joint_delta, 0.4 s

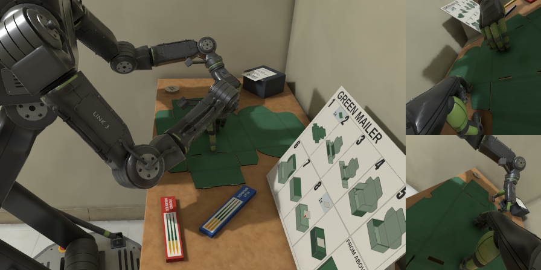R joints 32 16 -38 90 57 -78 -44, 451 -17 816, 1 2 -100, 13 99 2, 85, tips 15 -5 124, 21 96 125, 5 95 125, -12 97 122, -28 97 106. L joints 34 20 -14 66 63 -75 -61, 562 193 803, 5 -11 -99, -45 88 -12, 30, tips 16 -16 107, 16 -78 108, 6 -44 75, -10 -40 66, -21 -39 60. Torso joints 442. Base. Camera 188 -946 1422, 21 83 -52, 97 -24 2

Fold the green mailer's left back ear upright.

R500498495488494499500502t500501500i500500500m498506501r500500500l500500500 L499491495496493509502500t499500500i500500500m500500499r500500500l500500500
